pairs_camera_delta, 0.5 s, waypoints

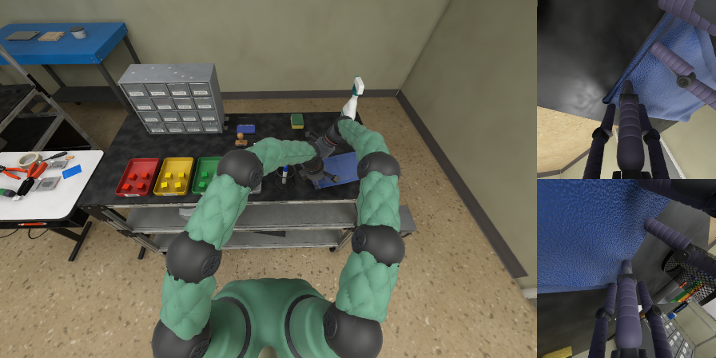R 185 -67 981, -48 60 63, -20 63 -75, 40. L 228 10 928, 36 44 83, 17 -90 40, 40. Camera 790, 0 -57 -82

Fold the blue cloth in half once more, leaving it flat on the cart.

R: position x=+5 y=+9 z=+2 rotation rx=+0.1 ry=+0.0 rz=+0.0 grip=-9 | L: position x=-6 y=+0 z=+8 rotation rx=+0.1 ry=+0.1 rz=+0.2 grip=-20
